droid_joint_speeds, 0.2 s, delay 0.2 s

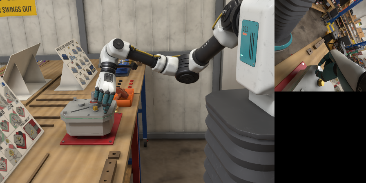R joints 19 45 98 83 -94 -83, 455 -351 1021, 28 1 -96, -5 100 0, 6, tips 15 32 124, 15 61 125, 7 44 74, -10 40 66, -21 39 59. Torso joints 462. Base. Camera 421 696 1442, -8 -94 -32, -99 10 -4

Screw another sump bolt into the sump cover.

[-0.10, 0.06, 0.09, -0.01, 0.18, 0.13, 1.00, 0.000, 0.015, 0.000, -0.004, 0.016, 0.001, 0.000, 0.000, 0.000, 0.000, 0.000, 0.000, 0.000, 0.000, 0.000, 0.000, 0.000, 0.000, 0.00]
